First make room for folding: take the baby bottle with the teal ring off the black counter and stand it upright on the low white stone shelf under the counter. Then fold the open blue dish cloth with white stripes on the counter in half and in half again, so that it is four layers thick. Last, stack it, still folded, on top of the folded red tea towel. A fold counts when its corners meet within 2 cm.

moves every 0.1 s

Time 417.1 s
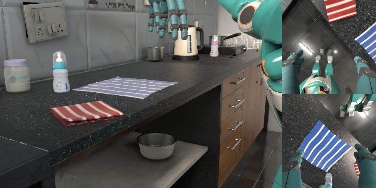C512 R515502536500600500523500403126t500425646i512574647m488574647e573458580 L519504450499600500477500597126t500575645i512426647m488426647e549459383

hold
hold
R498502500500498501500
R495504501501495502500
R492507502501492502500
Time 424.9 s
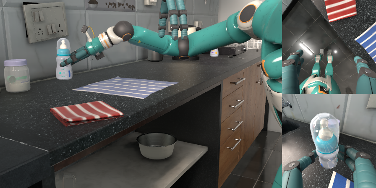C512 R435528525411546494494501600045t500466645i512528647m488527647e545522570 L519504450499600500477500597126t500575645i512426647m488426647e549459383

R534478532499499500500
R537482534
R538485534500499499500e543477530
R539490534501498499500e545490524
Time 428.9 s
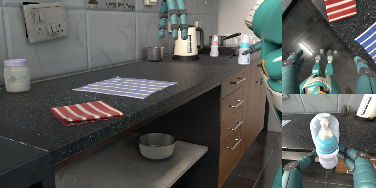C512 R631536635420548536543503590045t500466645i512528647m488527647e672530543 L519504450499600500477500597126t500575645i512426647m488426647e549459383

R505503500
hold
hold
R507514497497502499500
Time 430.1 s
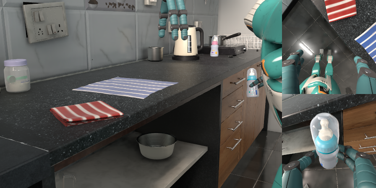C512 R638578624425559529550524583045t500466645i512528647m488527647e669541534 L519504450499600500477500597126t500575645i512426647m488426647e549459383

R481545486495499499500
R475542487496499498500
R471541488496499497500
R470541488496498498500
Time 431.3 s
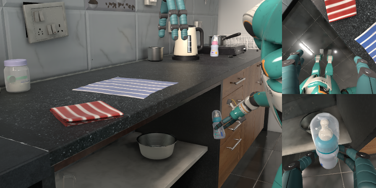C512 R597627620434568532558519579045t500466645i512528647m488527647e645564530 L519504450499600500477500597126t500575645i512426647m488426647e549459383

R460529515509508496500e465519500
R462525514511509495500e466517496
R464521512513510495500e465516493
R465519508514510497500e464515489
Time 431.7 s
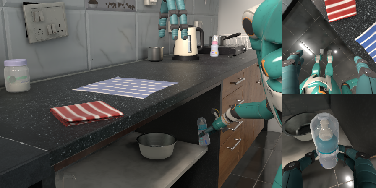C512 R577639627445564554570501571045t500466645i512528647m488527647e629572529 L519504450499600500477500597126t500575645i512426647m488426647e549459383

R465516501515509498500
R465513486513506500500e480508482
R463509471511502503500e502501486
R465506464509498505500e520495497
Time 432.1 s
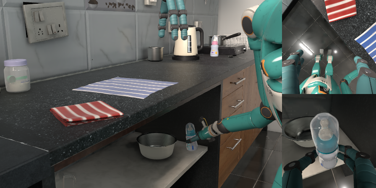C512 R561644619447551568575490565045t500466645i512528647m488527647e622575523 L519504450499600500477500597126t500575645i512426647m488426647e549459383

R468505461505495505500e524492506
R467505462501493504500e516494509
R463503463500491504500
R462503465498489503500
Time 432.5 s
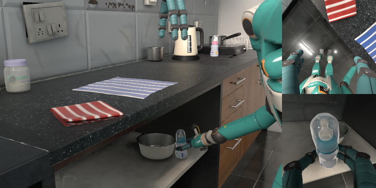C512 R546646602438547563568493573045t500466645i512528647m488527647e628573525 L519504450499600500477500597126t500575645i512426647m488426647e549459383

R462503467498488503500
R462504467498489503500
R463505467497489502500
R466506470497490502500
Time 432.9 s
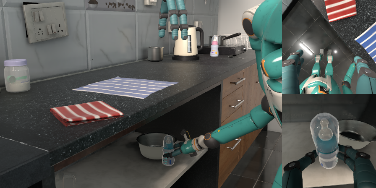C512 R529648587426546549555498584045t500466645i512528647m488527647e625573530 L519504450499600500477500597126t500575645i512426647m488426647e549459383

R474509477498492502500
R484511485499495501500
R492513493499497501500
R497514498
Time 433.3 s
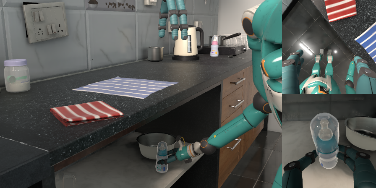C512 R523653581422545544549500587045t500466645i512528647m488527647e620573537 L519504450499600500477500597126t500575645i512426647m488426647e549459383

R500513500
R500508500
hold
hold
R500500500
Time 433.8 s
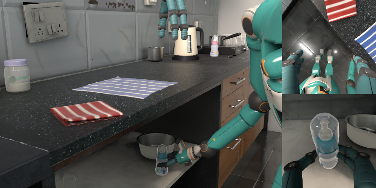C512 R523656581422545544549500587045t500466645i512528647m488527647e616573540 L519504450499600500477500597126t500575645i512426647m488426647e549459383

Rt500513497i500489497m500489497 Lt500496500i500504500m500504500
Rt500504499i500496499m500496499 Lt500488500i500512500m500512500
Rt500499500i500501500m500501500 Lt500488500i500512500m500512500
Rt500498500i500502500m500502500 Lt500490500i500511500m500511500
Rt500497500i500503500m500503500 Lt500493500i500504500m500504500
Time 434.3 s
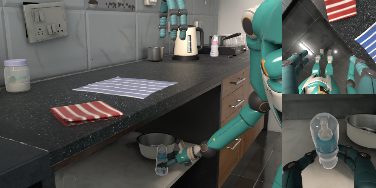C512 R523656581422545544549500587048t500463645i512529647m488529647e616573540 L519504450499600500477500597106t500562646i512439647m488439647e549459383

Rt500497500i500504500m500504500 Lt500495500i500504500m500504500
Rt500489500i500514500m500515500 Lt500502500
Rt500486500i500518500m500519500 Lt500491502i500512501m500512501
Rt500491500m500515500 Lt500498500i500502500m500502500
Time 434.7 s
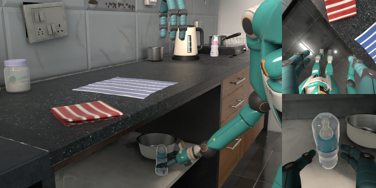C512 R523656581422545544549500587064t500457646i512538647m488537647e616573540 L519504450499600500477500597100t500560646i512443647m488443647e549459383

Rt500496500 Lt500489500i500508500m500508500
Lt500502498i500496499m500496499
hold
R501500499 Lt500501499i500503499m500503499
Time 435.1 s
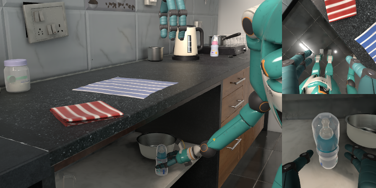C512 R523656581422545544549500587081t500450646i512549647m488548647e616573540 L519504450499600500477500597092t500555646i512446647m488446647e549459383

R508497495 Lt500490500i500511500m500511500
R517493491 Lt500494500i500504500m500504500
R522491488 Lt500483499i500510500m500510500
R522490487 Lt500500499i500504500m500504500
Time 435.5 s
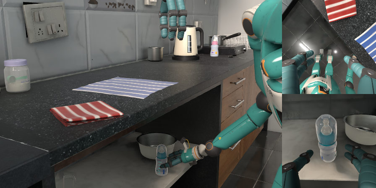C512 R529653577422546544549500587081t500450646i512549647m488548647e624572536 L519504450499600500477500597076t500546645i512454647m488454647e549459383

R520491488 Lt500502500
R516493490 Lt500503500
R510496494 Lt500496500i500505500m500505500
Lt500483499i500513499m500513499
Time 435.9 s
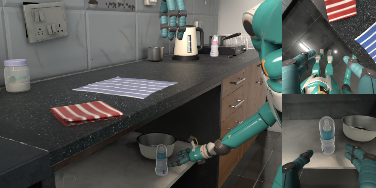C512 R536650573422546544549500587081t500450646i512549647m488548647e633570533 L519504450499600500477500597070t500545645i512458647m488458647e549459383

Lt500499500i500499500m500499500
hold
hold
hold
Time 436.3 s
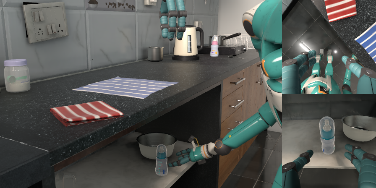C512 R536650573422545544549500587081t500450646i512549647m488548647e633570533 L519504450499600500477500597068t500543645i512458647m488458647e549459383

R503497496496498499500 L498504507500503501500
R507494492490495498500 L497509514500506502500
R511492489486493497500 L496513519500508502500
R512489487485492496500t500505500i500496500m500497500 L495515523500509503500
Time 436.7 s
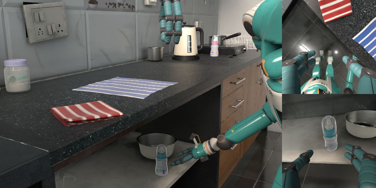C512 R539648570421553532543510589081t500450646i512549647m488549647e639567534 L518507456497600500485500599070t500544645i512457647m488457647e548460388

R513487485484493496500t500513500i500488500m500489500 L494517525500510503500
R514486484483494497500m500489500 L493517525500510503500
R515486482483494497500i500488500m500488500 L493517525500510504500
R516485481483494497500t500509500i500490500m500489500 L494516526500510504500
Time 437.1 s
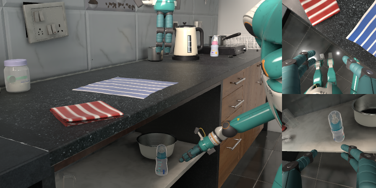C512 R546643562423562510536530588059t500462646i512537647m488538647e648562532 L514515467492600500500500600070t500544645i512457647m488457647e546464397

R517483478483494497500t500508499i500494499m500494499 L494516525500511503500
R518482477483495497500t500502500i500497500m500497500 L494517525500511503500
R519481476482495497500t500506499i500495499m500495499 L494517525501510504500
R521479475482495497500t500516496i500487498m500486497 L494516525501510504500
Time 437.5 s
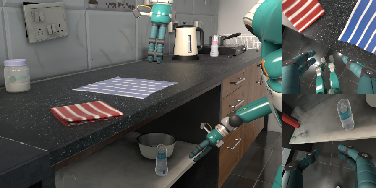C512 R554635552426566487531551580046t500468645i512531646m488531647e656554537 L511522478488599502517500599070t500544645i512457647m488457647e545469407

R522478474482494498500t500505499i500497499m500496499 L494516525500510504500
R522477472482494499500t500496501i500503501m500503501 L494517525500510503500
R523475472483494500500e516483496 L494517525500510503500
R524473472483494501500e515484493 L494517525500510504500
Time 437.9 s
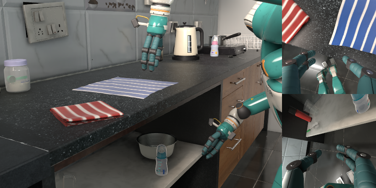C512 R565624539430561463526570567040t500471645i512529646m488528646e664545538 L508530489484599503532502595070t500544645i512457647m488457647e546474418

R523471472483493501500e514484495 L494516525501511504500
R522468473483493502500 L494517525501510503500
R520464475483492504500 L494517522500508503500
R517460476484492505500 L495517519500507503500
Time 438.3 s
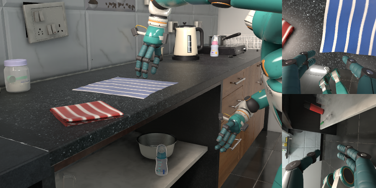C512 R574611528433550445519583552043t500470645i512530647m488530647e670537536 L506536499480598506544503590070t500544645i512457647m488457647e548479428

R513457480486492506500 L496517514
R510455482487491508500 L497517510500502501500
R506453486488491509500 L498518508
R502452489489492509500 L498518507
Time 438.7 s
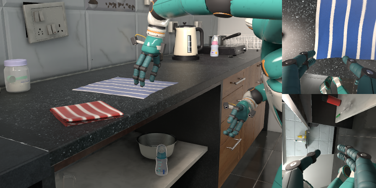C512 R580588519438527426502594533043t500469645i512530647m488530647e674531536 L504545505479597507549505587070t500544645i512457647m488457647e550485435

R500451491490492509500 L498515505
R499452493491493509500 L499512502
R499459495493494508500 L500510501
R499469497495496506500 L500509500
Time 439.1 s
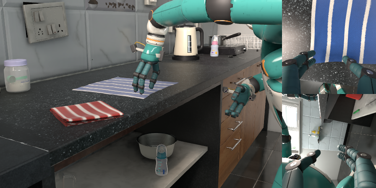C512 R581567515444510417488597520043t500470645i512530647m488530647e676526539 L503551506479597507549505587070t500544645i512457647m488457647e551488437

R499483499497498503500
L500502500
L500500500
hold
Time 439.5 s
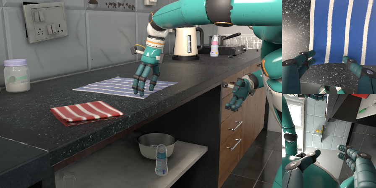C512 R581563515446507416485597517043t500470645i512530647m488530647e676525539 L503552506478597507549505587070t500544645i512457647m488457647e551489437

R499498500 Lt500504500i500496500m500496500
R497490502500498501500 L501499502t500509500i500491500m500491500
R495480504499496502500 L501498504
R493472506499495503500 L501498506500500498500
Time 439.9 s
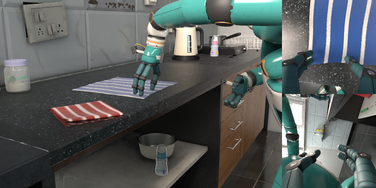C512 R580558516448505415483597516043t500470645i512530647m488530647e675525542 L504552507478597507549505587083t500551645i512450647m488450647e551489438

R490467508499495504500 L501500506499500497500
R488465510498494503500 L501501504499500498500
R486465510498494502500 L501501503500500499500
R485466511499494501500e486493531 L500502501
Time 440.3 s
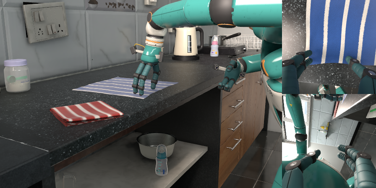C512 R575543520456502410478597513043t500470645i512530647m488530647e671523552 L504552509482598506549504587087t500553645i512449647m488449647e554490442

R484469511498494501500e485494531 L500504501
R486476510498496501500 L500504500
R490483508499497500500 L500504500
R495491504
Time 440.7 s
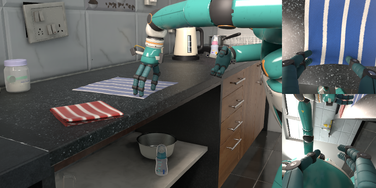C512 R570532524463501407476597510043t500470645i512530647m488530647e664520564 L504553509482598506549504587087t500553645i512449647m488448646e554491442

R498497501
hold
Lm500499500
R498499501 L500502499t500501501
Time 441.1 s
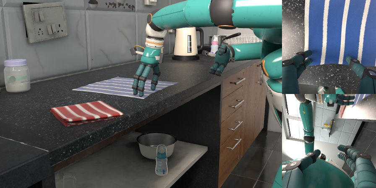C512 R569531524463500407476597510043t500470645i512530647m488530647e664520564 L504553509482598506549504587088t500553645i512449647m488448646e554491442

R486493507499498500500 L501502491
R472487514497495501500 L502503482500501500500
R460485519497493500500 L502503476500502500500t500499500
R454486523497493499500e445506540 L503503472499503500500t500497500
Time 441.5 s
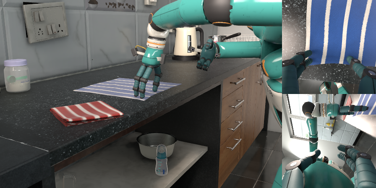C512 R556525531471497404476597504043t500470645i512530647m488530647e651524576 L505553502481598508551503586090t500555646i512449647m488449646e549489432

R451490524496494499500e441505535 L504503471m500498501
R450495523496494499500e441507527 L504501472499502499500
R449499522497495498500e439504522 L503493479499502499500t500497500
R449500521498495497500 L501484489
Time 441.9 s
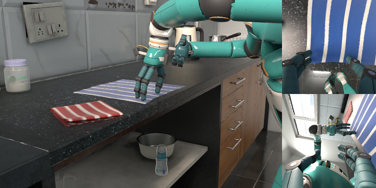C512 R534523540480493402478598497043t500470645i512530647m488530647e624526588 L507551492482598507553503584088t500553645i512449647m488447647e544486419

R449501520499495496500 L501477496t500499500m500501500
R448501518501496496500 L500476499t500497500i500504500m500503499
R447502513503496495500 L500486501t500489500i500512500m500510499
R446503509504496494500 L501495503i500512500m500511500
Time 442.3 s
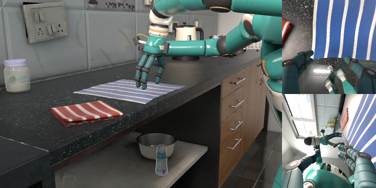C512 R510523547488496401485599498043t500470645i512530647m488530647e595524592 L507543492482598507553504584075t500546645i512455647m488453646e544481418

R447504503506497494500 L502500504t500492500i500512500m500512500
R448504497507497493500e441482490 L502500505t500495500i500512500m500512500
R452504491509498492500e446482487 L502500504t500496500i500505500m500512500
R456505488512498492500e450485483 L502500504t500492500i500505500m500505500
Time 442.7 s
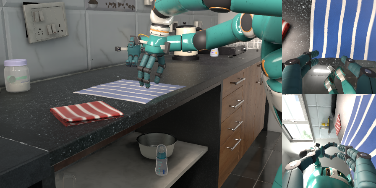C512 R489525545493509401495600509043t500469645i512530647m488530647e568517587 L508543494482598507553504584056t500539645i512466647m488466647e545481420

R459505486513499491500e454485481 L503500505t500495500i500504500m500505500
R462504485515500490500 L503500506t500495500
R468502487517501491500 L503499507t500499500i500501500m500501500
R473501489517501492500 L504500507499500500500t500491499i500506499m500507499
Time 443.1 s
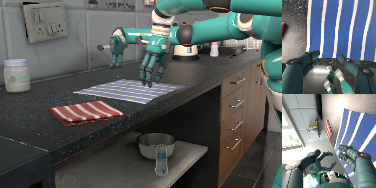C512 R473527539497532405509594532043t500469645i512530647m488530647e550511577 L509543496482598507553504584048t500534646i512469647m488469647e545481422

R478500491518502492500 L504499508t500497500i500501500m500501500
R483499493518503492500 L504499508t500492499i500506499m500506499
R486499495518503493500 L504499508t500502500i500498500m500498500
R488499496518503494500 L504500508
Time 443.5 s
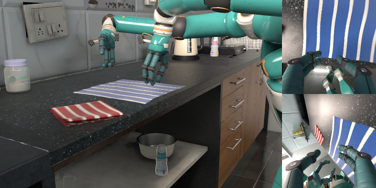C512 R466527536499557418520581555043t500469645i512530647m488530647e541504571 L511543500482598506553504584040t500529645i512472646m488472646e547481426

R491499497518504495500 L504500508
R494498499518505496500 L504499508
R496498500518505496500 L504499509
R497498501518505496500 L504500509
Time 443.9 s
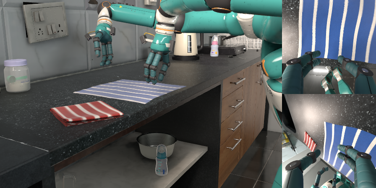C512 R463527536498577437530561573043t500469645i512530647m488530647e538497569 L513542504482598506553504584044t500531645i512470646m488470646e548481430

R498498501518505497500 L503500508499500500500
R500499501518505498500 L504499508
R502500502518506498500 L504499507
R503499502518506498500 L504500507
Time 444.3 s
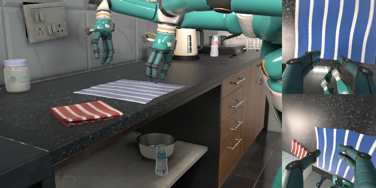C512 R464528538496592461539537584043t500469645i512530647m488530647e538492569 L514542507482598505553505584044t500531645i512470646m488470646e550481434

R504500502518506499500 L503500506
R504501502518506499500 L502500506
R505500503518506500500 L502500505
R506501503518506500500 L502501504
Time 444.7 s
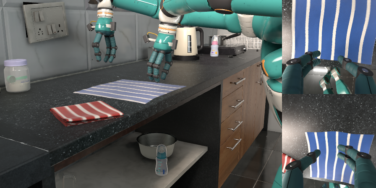C512 R465528539494599485546516587043t500469645i512530647m488530647e538489569 L515542509482598505553505584044t500531645i512470646m488470646e551482436

R507508503517506501500 L502502503
R506520502516505501500 L501503503
R505529502512504500500 L500504502
R502533501506502500500 L500504501
